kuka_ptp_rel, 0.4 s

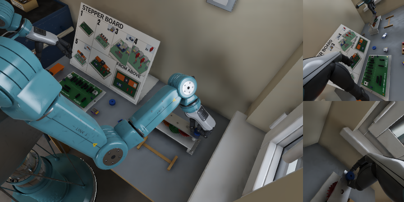R joints 5 26 35 95 -15 -99 69, 280 -637 117, 0 0 -100, -32 -95 0, 10, tips 9 29 124, 19 64 126, 6 44 71. L joints 39 20 -59 119 33 -80 18, 367 -15 180, 0 0 -100, -59 80 0, 96, tips 15 12 123, 21 -106 124, 4 -106 125. Torso joints 405. Base. Camera -119 -539 786, 57 12 -81, 31 -95 7

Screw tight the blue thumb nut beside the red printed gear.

R: PTP_REL {A1 0.02, A2 0.02, A3 0.01, A4 -0.07, A5 0.02, A6 0.05, A7 0.00}
R: GRIP(12.9)
R: SET_thumb({thumb_x 0.9, thumb_y -12.3, thumb_z 2.4})
R: SET_index({index_x -2.5, index_y 13.3, index_z 2.6})
L: PTP_REL {A1 0.01, A2 -0.05, A3 -0.02, A4 -0.04, A5 -0.02, A6 -0.02, A7 0.01}
